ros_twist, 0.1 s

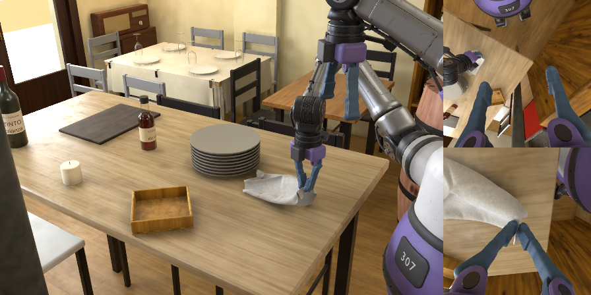R 346 -227 93, 0 5 -100, -41 91 4, 1. L 377 -14 404, 0 0 -100, 0 100 0, 100. Camera 738 739 711, -16 -88 -44, -98 19 -3

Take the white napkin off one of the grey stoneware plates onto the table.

right_twist: {linear: {x: -0.063, y: 0.149, z: -0.132}, angular: {x: 0.21, y: 0.15, z: 0.05}}
right_gripper: {position: 0.002}
left_twist: {linear: {x: 0.000, y: 0.000, z: 0.000}, angular: {x: 0.00, y: 0.00, z: 0.00}}
left_gripper: {position: 0.100}
